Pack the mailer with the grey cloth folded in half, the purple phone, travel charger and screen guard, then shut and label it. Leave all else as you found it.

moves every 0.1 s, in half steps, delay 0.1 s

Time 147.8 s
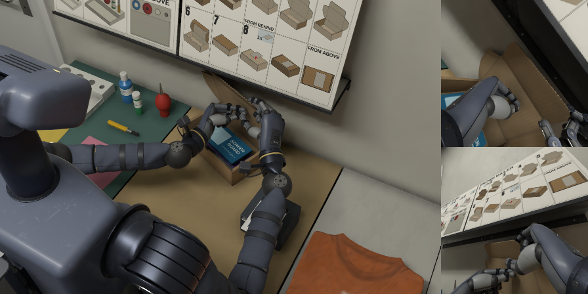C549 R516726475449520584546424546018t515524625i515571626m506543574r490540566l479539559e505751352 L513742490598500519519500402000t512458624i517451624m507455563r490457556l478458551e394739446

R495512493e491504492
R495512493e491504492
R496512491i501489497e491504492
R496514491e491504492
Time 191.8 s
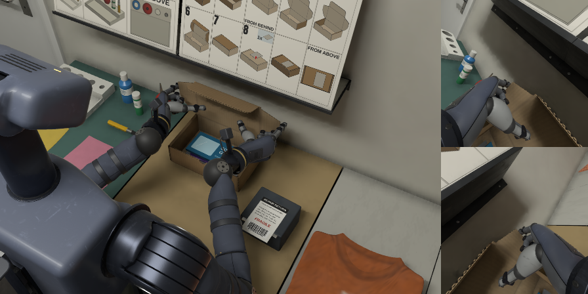C549 R526745480508521597600500492073t515488623i515609622m506543574r490540566l479539559e506750357 L477745509582521554555500417073t515512623i515391622m507457575r490460566l479461560e387753420

R488502493i500495502 L502500485i501506502
R487500490 L500502484i501507503
R486502492i500492503 L503502483i501508503e494502494
R485502494i501489504 L503502483i500508503e493502496
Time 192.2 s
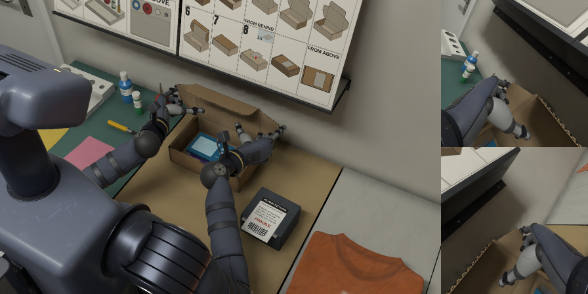C549 R525746478508521597600500492074t515488623i515612621m506543574r490540566l479539559e505751356 L476746506581521554556500417073t515512623i516391622m507457575r490460566l479461560e386753418

R485502494i501488505 L503502483i500509503e495502493
R485502494i500488505 L503500483i500510504
R482502494i500487505 L503500483i500511504
R481502496i500485505 L503502483i500513504
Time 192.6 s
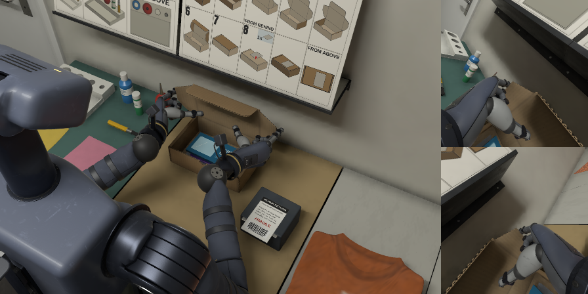C549 R523746476508521597600500491073t515488623i515610622m506543574r490540566l479539559e504751354 L475746504581521554556500417074t515512623i515390622m507457575r490460566l479461560e384754416

R481502496 L505502484i500512504
R485504498502496501500i500489503 L505504487500502500500
R487504499 L505504487500504500500
R486504496499496502500i500494502 L504504486i500505501
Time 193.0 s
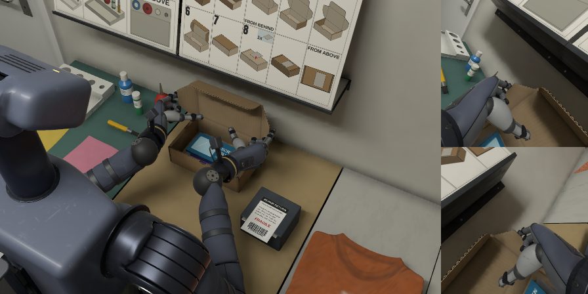C549 R520746474507520598600500493069t515488623i516601625m506543574r490540566l479539559e503752352 L475746500582520554555500416070t515512623i516398625m507457575r490460566l479461560e384754414

R486504496i499497501 L504504486
R486504496500496500500i499499500 L505504487500504500500i499501500
R486502496i499500500 L505504487i499497499
R488502497i500501499 L504504489i499495498
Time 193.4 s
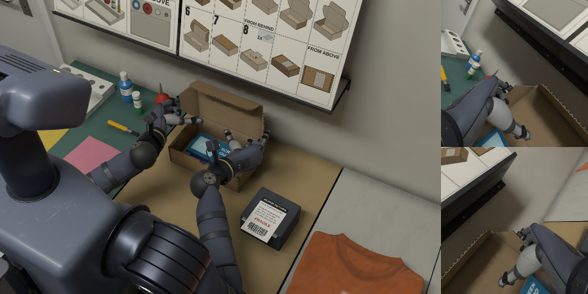C549 R517746473505521598600500495068t515488623i515599626m506543574r490540566l479539559e502752351 L476746498583520552553500415067t515512623i515403626m507457575r490460566l479461560e383755412

R487502499500498500500i500503499 L505502487500502500500i500494498
R487502499i500503499 L505502487500504500500i500494498
R487502499500496500500i500504498 L505502487i500494498
R487502499i500504498 L504500489500502500500i499495498
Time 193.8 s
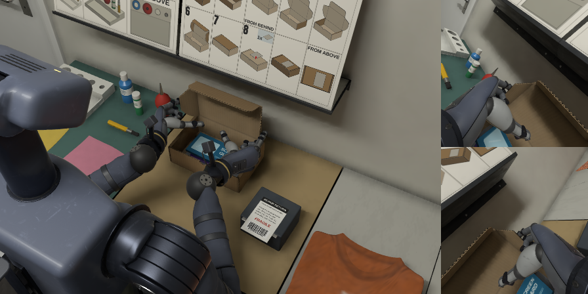C549 R514747473504520598600500496069t515488623i515602625m506543574r490540566l479539559e501753350 L477747495584520551552500414071t515512623i515397624m507457575r490460566l479461560e382755411

R489502498i500504498 L503500490
R493500500i500505498 L503500495
L502500497
Ri500505498
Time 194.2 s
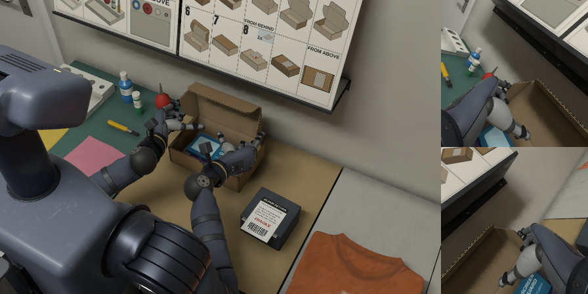C549 R512747472503521598600500497070t515488623i515604624m506543574r490540566l479539559e500753350 L477747493584520550551500414072t515512623i515394623m507457575r490460566l479461560e382755410

hold
Li501499500
hold
R498500499
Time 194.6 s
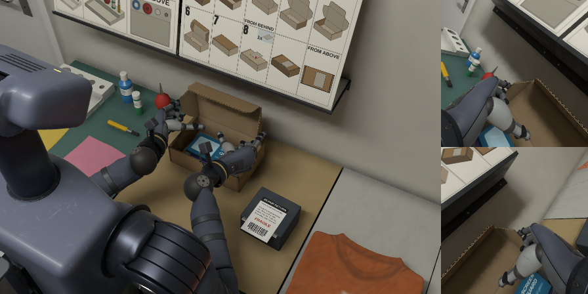C549 R512747472503521598600500497071t515488623i515606624m506543574r490540566l479539559e500753350 L477747493584520550551500414072t515512623i515393623m507457575r490460566l479461560e382755410

hold
Li500502501
hold
Li500503501
Li500503501
Ri499501500 Li500503501
hold
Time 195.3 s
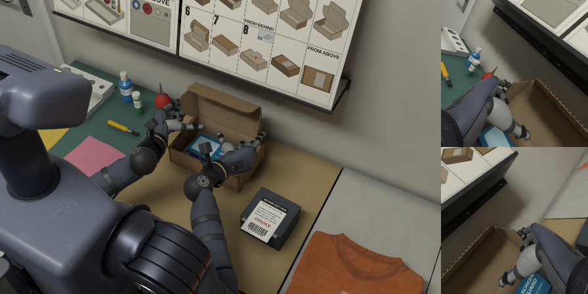C549 R512747472503521598600500497072t515488623i515606623m506543574r490540566l479539559e500753350 L477747493584520550551500414072t515512623i515394623m507457575r490460566l479461560e382755410

hold
Li500503501
Ri500498501
hold
Ri501497501
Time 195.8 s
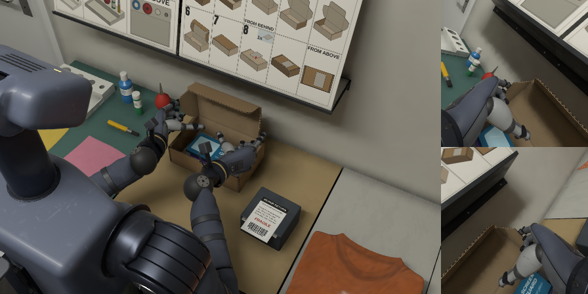C549 R512747472503521598600500497073t515488623i515609623m506543574r490540566l479539559e500753350 L477747493584520550551500414071t515512623i515394624m507457575r490460566l479461560e382755410

Ri501496501
Ri501497501
Ri500498501
Ri500498501
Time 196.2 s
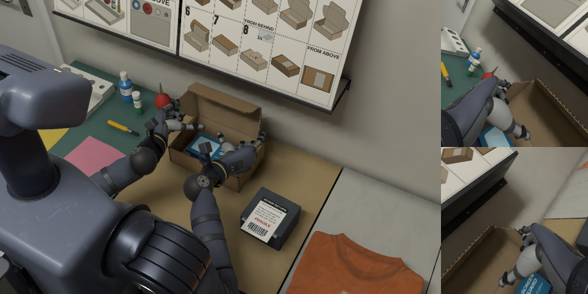C549 R512747472503521598600500497071t515488623i515606623m506543574r490540566l479539559e500753350 L477747493584520550551500414071t515512623i515395624m507457575r490460566l479461560e382755410

hold
Ri500497501
hold
Li500502500
hold
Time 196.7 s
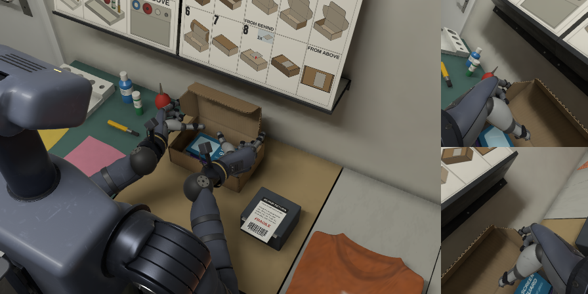C549 R512747472503521598600500497071t515488623i515605624m506543574r490540566l479539559e500753350 L477747493584520550551500414071t515512623i515395624m507457575r490460566l479461560e382755410

hold
Ri500498500 Li500503501
Li500505501
Ri500498500 Li500506502
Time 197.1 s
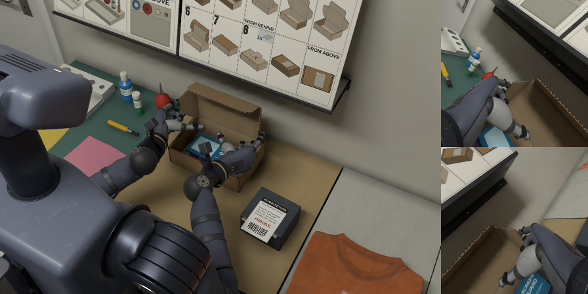C549 R512747472503521598600500497071t515488623i515604624m506543574r490540566l479539559e500753350 L477747493584520550551500414071t515512623i515396624m507457575r490460566l479461560e382755410

Ri500497501 Li501507502
Ri500496501 Li501507502
Ri500494502 Li501507502
Ri500493502 L500500500500502500500i500507502
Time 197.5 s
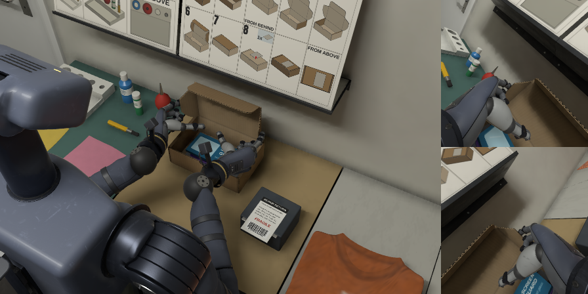C549 R512747472503521598600500497070t515488623i515603624m506543574r490540566l479539559e500753350 L477747493584520550551500414068t515512623i516401625m507457575r490460566l479461560e382755410

Ri500493502
Ri500493502 Li500506501
R500500500i500493502
Li500504501
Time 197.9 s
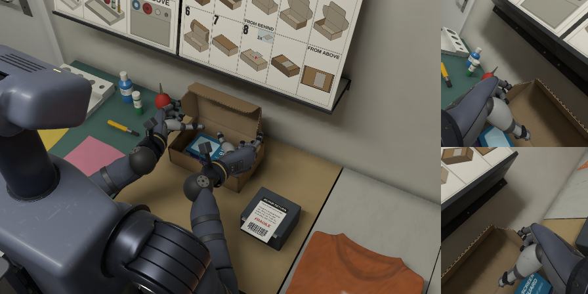C549 R512747472503521598600500497068t515488623i515599625m506543574r490540566l479539559e500753350 L477747493584520550551500414067t515512623i516404626m507457575r490460566l479461560e382755410

hold
hold
Ri500497500 Li500503500
Li500502500
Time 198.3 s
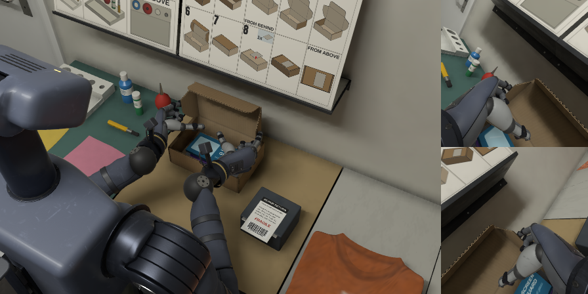C549 R512747472503521598600500497067t515488623i515597626m506543574r490540566l479539559e500753350 L477747493584520550551500414067t515512623i515404626m507457575r490460566l479461560e382755410

Ri500498500 Li500501500
hold
hold
Ri500497501
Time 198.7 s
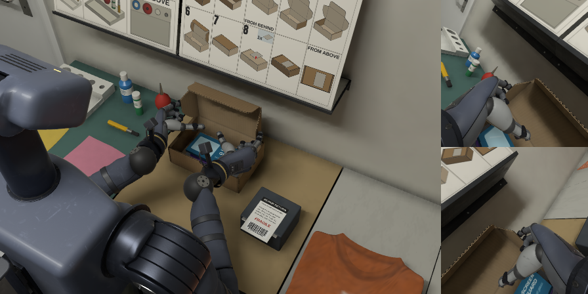C549 R512747472503521598600500497067t515488623i515597625m506543574r490540566l479539559e500753350 L477747493584520550551500414068t515512623i515403626m507457575r490460566l479461560e382755410

hold
Ri501495501
hold
hold
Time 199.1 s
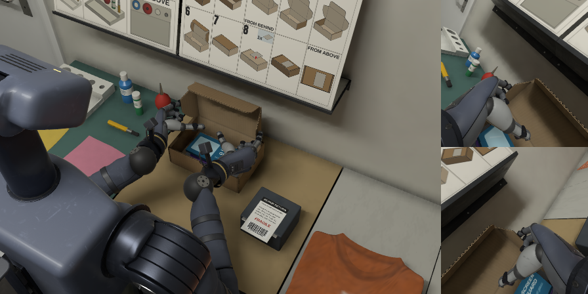C549 R512747472503521598600500497067t515488623i516597626m506543574r490540566l479539559e500753350 L477747493584520550551500414068t515512623i515403626m507457575r490460566l479461560e382755410

hold
hold
hold
Ri500496501
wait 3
Ri500496501
hold
Ri499497500
hold
Ri500498500 Li500503501
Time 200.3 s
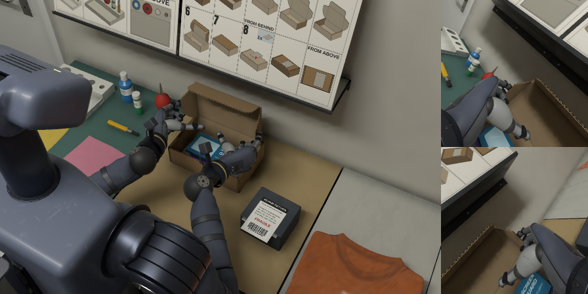C549 R512747472503520598600500497067t515488623i515596626m506543574r490540566l479539559e500753350 L477747493584520550551500414068t515512623i515403626m507457575r490460566l479461560e382755410

hold
hold
Ri500497501
Li500502500
Ri500496501
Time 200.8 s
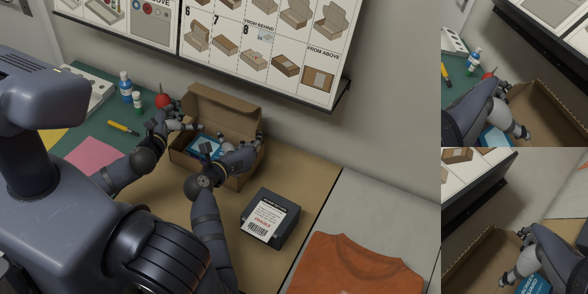C549 R512747472503520598600500497067t515488623i515597626m506543574r490540566l479539559e500753350 L477747493584520550551500414068t515512623i515403626m507457575r490460566l479461560e382755410

Li500501500
hold
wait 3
Ri501497500
R498500499500498500500 L499500497
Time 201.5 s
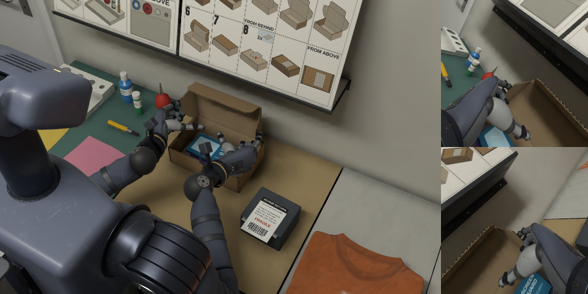C549 R512747472503521598600500497067t515488623i515597626m506543574r490540566l479539559e500753350 L477747493584520550551500414068t515512623i515402626m507457575r490460566l479461560e382755410

R495498497500494500500 L500500493500504500500i500503500e488498509
R491498495500490500500i500497501 L499500490500510500500i500503501e478498515
R491496492500488500500 L498498487500514500500i500504501
R489496491500484500500i500495501 L498498487497516501500i500505501
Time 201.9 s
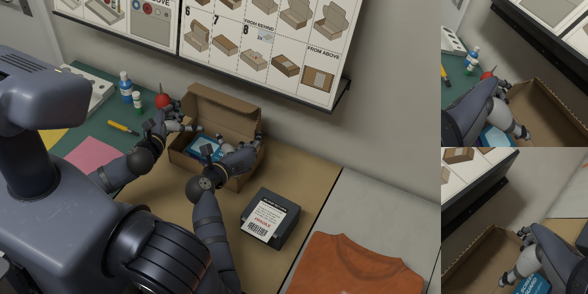C549 R511747471498521598600500502068t515488623i516598625m506543574r490540566l479539559e502753348 L477747491587520546546500411069t515512623i515400625m507457575r490460566l479461560e379755411

R491496492500484500500 L500498488497518501500
R491498495500484500500i501494501 L502498489500518500500i500505501
R492496498500482500500 L501498491500518500500
R494496499500482500500 L500498493500518500500i500505501
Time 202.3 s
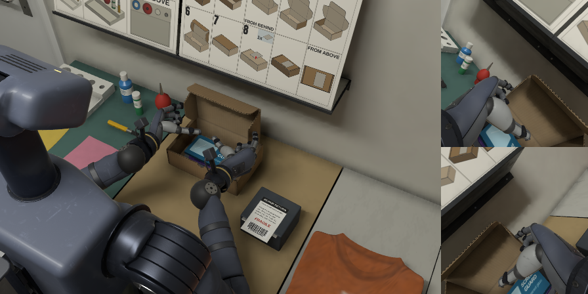C549 R509746470486521597599500514067t515488623i515596626m506543574r490540566l479539559e507751344 L477747489592521534535499406068t515512623i515402625m507457575r490460566l479461560e372754415

R494496499500482500500 L501496494500518500500
R494496499500482500500 L503496495500518500500i500506501
R496496500501482498500 L501496498500518500500
R497498501501482498500 L501498498500518500500
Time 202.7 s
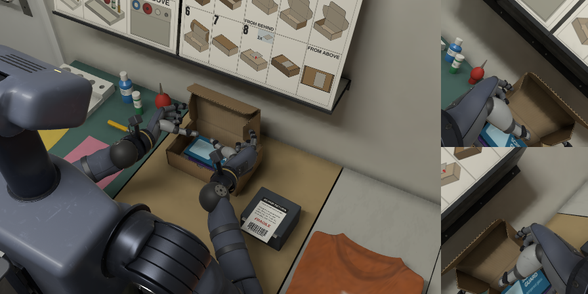C549 R507746470473521594596500527067t515488623i515596626m506543574r490540566l479539559e514749342 L478746487595521521522499402068t515512623i515403626m507457575r490460566l479461560e366751421

R499498502500480500500 L501498498501520498500
R499498502500480500500i501495501 L503496499501520498500i501505501
R499498502500482500500 L503496499500518500500
R499498502500484500500i501496501 L502498501500516500500
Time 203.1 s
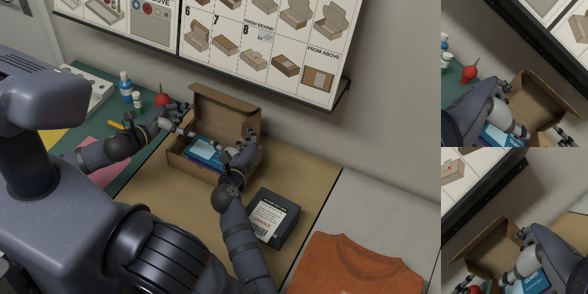C549 R507745470461521590592500540066t515488623i516595626m506543574r490540566l479539559e522744340 L478745486598520508508500400067t515512623i515404626m507457575r490460566l479461560e360747428

R502498501500488500500 L499500502500512500500i501504501
R502498501500492500500 L499498502500508500500i501504501
hold
Ri500499500
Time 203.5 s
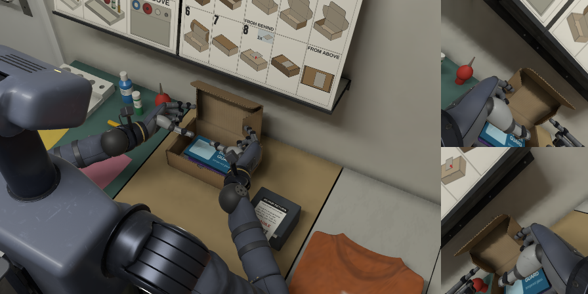C549 R507745470454520586588500547065t515488623i516593627m506543574r490540566l479539559e527741340 L478745487598521500501500400066t515512623i516406626m507457575r490460566l479461560e357743433

Li501502500
hold
Ri500500501 Li501501500
hold
hold
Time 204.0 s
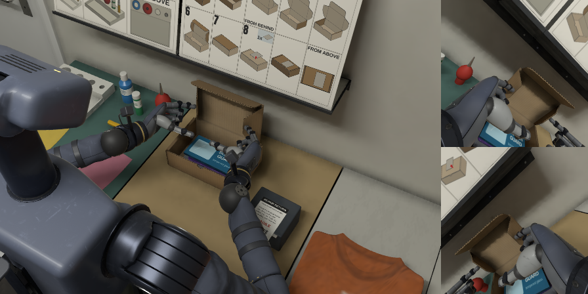C549 R507745470454521586588500547066t515488623i516594627m506543574r490540566l479539559e527741340 L478745486598521500501500400066t515512623i516406626m507457575r490460566l479461560e357743434

Ri500501499
Ri500503498 Li499501500
Ri500506498
Ri499509497
Ri499511496
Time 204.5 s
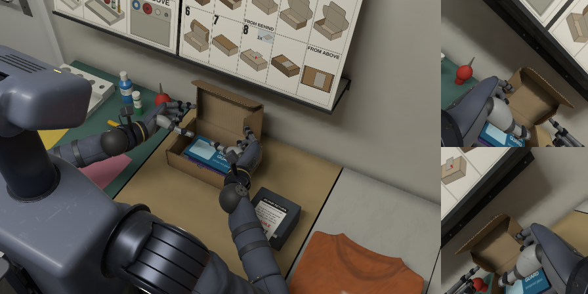C549 R507745470454521586588500547066t515488623i516594627m506543574r490540566l479539559e527741340 L478745486598521500500500400066t515512623i516406626m507457575r490460566l479461560e357743434

Ri499512496 Li500501501
Ri500511496
Ri500510496
R500500500i500508497
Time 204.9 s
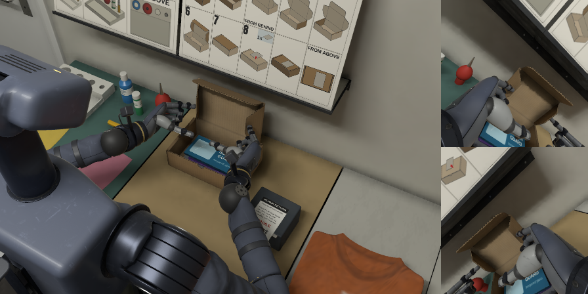C549 R507745470454521586588500547070t515488623i515603624m506543574r490540566l479539559e527741340 L478745486598521500500500400066t515512623i516405627m507457575r490460566l479461560e357743434

Ri500507497 Li500500499
Li500499499
Li500498499
R500500500500498500500 Li500499500
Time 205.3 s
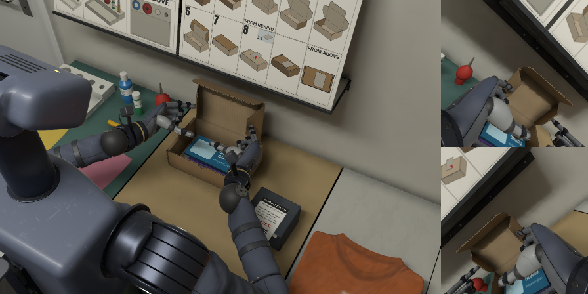C549 R507745470454521586588500547072t515488623i515607623m506543574r490540566l479539559e527741340 L478745486598521500500500400067t515512623i516405626m507457575r490460566l479461560e357743434

Ri501503499
hold
Ri501502499 Li500501500
Ri501500500
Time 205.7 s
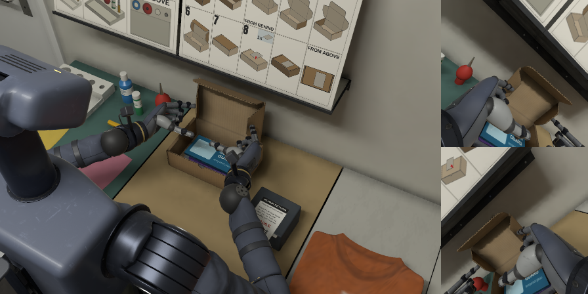C549 R506745469453521586588500548073t515488623i515609622m506543574r490540566l479539559e527741340 L478745486598521500500500400067t515512623i516403626m507457575r490460566l479461560e357743434

Ri500499500
hold
Ri500499500 Li500502501
R499500502
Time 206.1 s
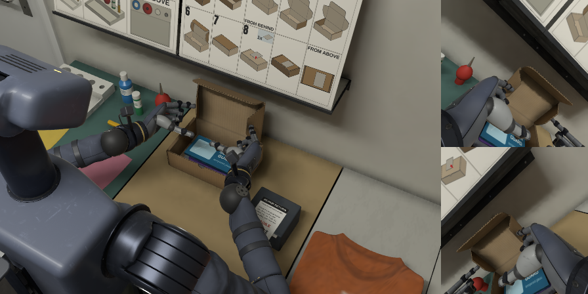C549 R507745469453521586588500548071t515488623i515606623m506543574r490540566l479539559e527741340 L478745486598521500501500400067t515512623i516404626m507457575r490460566l479461560e357743434

hold
hold
hold
Ri500503499 Li500499499
hold
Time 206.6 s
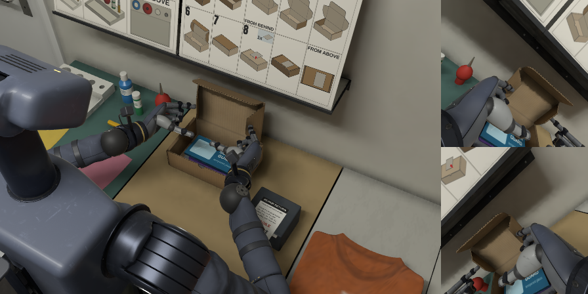C549 R507745470453521586588500548070t515488623i515604624m506543574r490540566l479539559e527741340 L478745486598521500501500400066t515512623i515405627m507457575r490460566l479461560e357743434

Li500498499
Li500499500
hold
Li500501501
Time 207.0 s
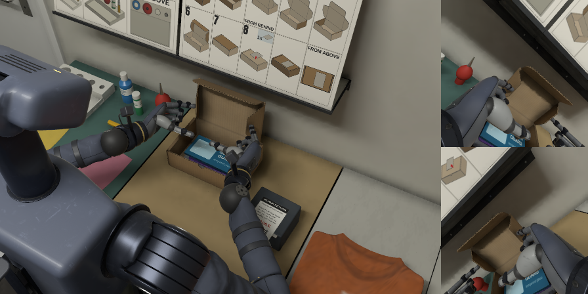C549 R506745470453521586588500548072t515488623i515607623m506543574r490540566l479539559e527741340 L478745486598521500500500400067t515512623i515403625m507457575r490460566l479461560e357743434

Ri500499500
Li500502500
Li500501500
Ri501500500
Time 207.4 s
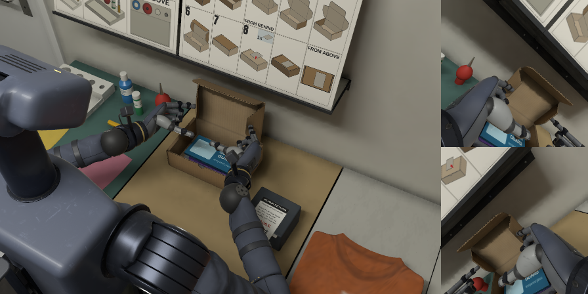C549 R507745470453521586588500548071t515488623i515605624m506543574r490540566l479539559e527741340 L478745486598521500501500400067t515512623i515405626m507457575r490460566l479461560e357743434

Li500499500
Ri500502499
Ri500502499
hold
Ri500503499
Li500499500
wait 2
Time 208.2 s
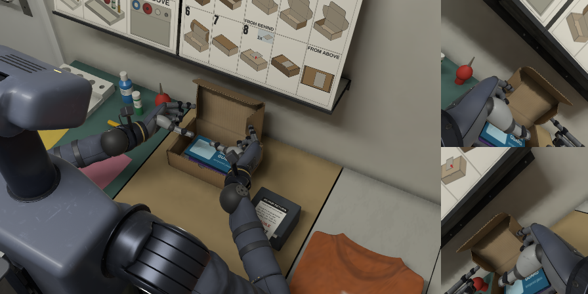C549 R507745470453521586588500548071t515488623i515606624m506543574r490540566l479539559e527741340 L478745486598521500500500400067t515512623i515404626m507457575r490460566l479461560e357743434

Li501499499
Li501498499
hold
Rt500501501i500498501 Lt500498501i500501501
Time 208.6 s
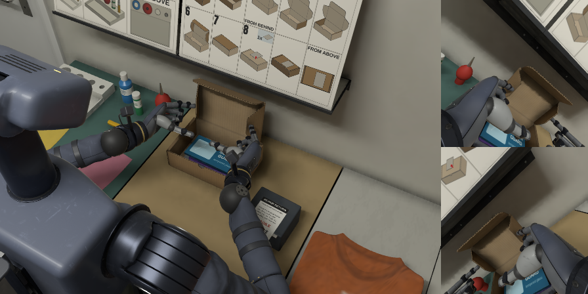C549 R506745470453521586588500548072t515488623i515607623m506543574r490540566l479539559e527741340 L478745486598521500500500400068t515512623i516403625m507457575r490460566l479461560e357743434

R503500499t500500501 L500500500500502500500t500500501
R506498497498496499500t500501501i500497501 L498498503500504500500t500498501i500505502
R513496494498494499500 L494496506500506500500t500499500i500503500
R518494492500492500500 L492494507500506500500t500498501i500502500
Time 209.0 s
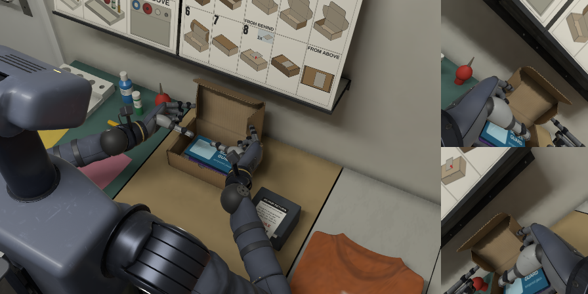C549 R507745469453521585587500549071t515489623i515606624m506543574r490540566l479539559e529740339 L477745487598521499499500400066t515512623i516404627m507457575r490460566l479461560e356742435

R519492490500490500500t500502501i500497501e536470490 L489494507500506500500i500499499
R519492490500490500500t500503501i500496501e538466494 L489492507500508500500t500498501
R518494492500492500500i501496501e534468494 L488492509502508501500i500493498
R517494494500492500500i501496501e529470494 L488494509502506501500t500498501i500492498
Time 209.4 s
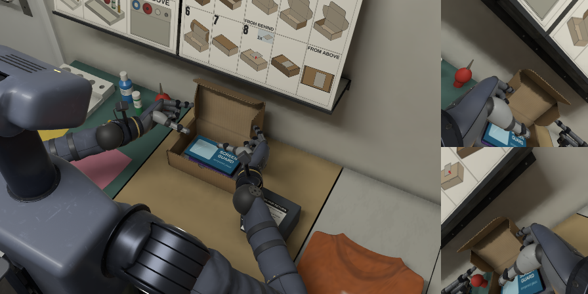C549 R511743467447521582584500554067t515491624i515603625m506543574r490540566l479539559e536734337 L475743488598521494494500400062t515509624i515409628m507457575r490460566l479461560e352738439

R516492496500492500500t500503501i500495501r500500499e525472496 L490494510500506500500t500496501i500494499l500500499
R516494496500492500500t500501500i500498500r500501500e523474497 L491494511500506500500t500489502i500502500m500500498r500500498l500499498
R518494501500494500500t500501500i500498500e521476500 L494494515500506500500t500484503i500510502m500500497r500500497l501500497
R520494505500494500500t500507501i500492501m500500499r500500499l500500499e518478506 L496494519500506500500t501480502i501517502m500500497r500500497l501500497
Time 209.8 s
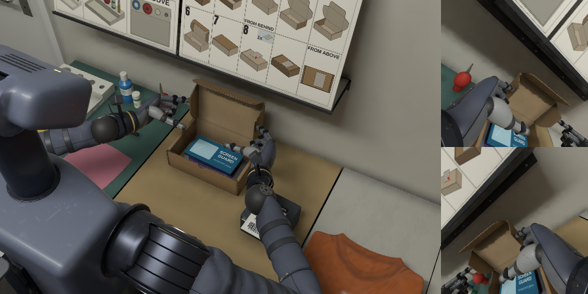C549 R515742466442521579581500559061t515494625i515598625m506543574r490540566l479539559e541728336 L473742490597521490490500401058t515504625i515405627m507457574r490460566l479461559e349734443

R520494509500494500500t500516502i501483502m501500497r500500497l500500497e518478508 L499494522500506500500t501488500i501511501m500500497r500500497l501500497
R521494512500496500500t500511502i500489502e516480512 L500494523500506500500t501491499i501509500m500500497r500500497
R517494510500496500500t500502500i500498500m500500497r500500497l501500498e514482512 L500494521t500499500i500501500m500500497r500500497l500500498
R514496508500496500500t500499499i500501499m500500497r499500497l500501498e511486509 L499496518499504502500t500495499i501505499m500500497r500500497l500500498
